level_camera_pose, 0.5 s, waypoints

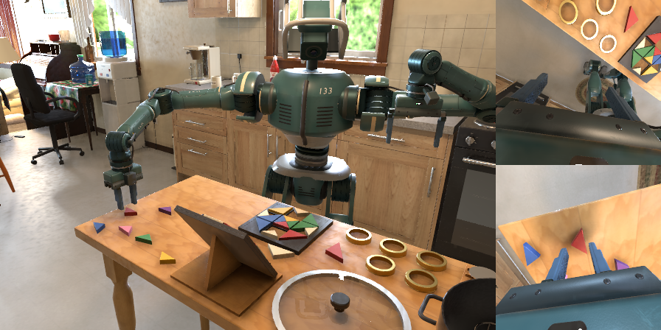R -394 546 1078, 0 100 0, 61 0 79, 40. L 447 308 973, 0 100 0, -95 0 31, 110. Base. Camera 590, 0 36 93, 100 1 0
R401637519500600500561500579040 L612577493500600500405500531110 B500500500

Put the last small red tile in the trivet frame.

R401642520500600500562500579040
